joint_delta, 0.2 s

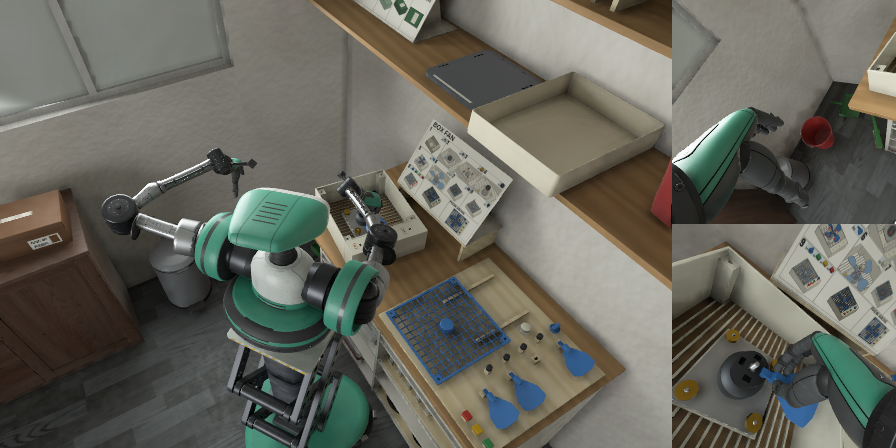R joints 77 -4 -84 45 34 -84 95, 635 -7 877, 2 -2 -100, 75 -66 2, 11, tips 15 35 124, 24 59 126, 7 64 125, -10 43 56, -22 42 51. L joints 65 113 -49 136 77 -69 58, 365 405 1096, 0 0 -100, -91 -42 0, 96, tips 15 12 123, 21 -106 124, 4 -106 125, -13 -107 122, -28 -104 102. Torso joints 289. Base. Camera -603 -473 2271, 60 30 -74, 44 -90 -1

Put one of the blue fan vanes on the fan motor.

R496496499491498506500489t501515495i498490496m499493497r500500499l501499501 B500500500
